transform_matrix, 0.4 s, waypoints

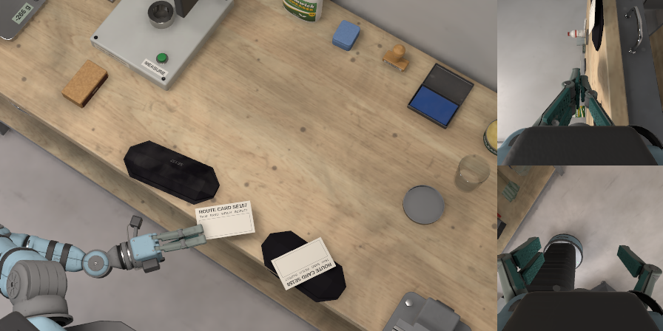R 552 -212 979, 0 0 -100, 0 -100 0, 120. L 351 321 960, 100 9 -1, -1 0 -100, 0. Camera 400 -216 2759, 5 35 -93, 98 -19 -2
right matrix: 1.000 0.000 -0.001 0.552 0.000 -1.000 0.000 -0.212 -0.001 0.000 -1.000 0.979; gripper: 0.120
left matrix: 0.087 -0.009 0.996 0.351 -0.996 -0.003 0.087 0.321 0.002 -1.000 -0.010 0.960; gripper: 0.000

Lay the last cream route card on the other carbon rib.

left matrix: 0.437 -0.054 0.898 0.298 -0.899 -0.061 0.434 0.411 0.031 -0.997 -0.075 0.969
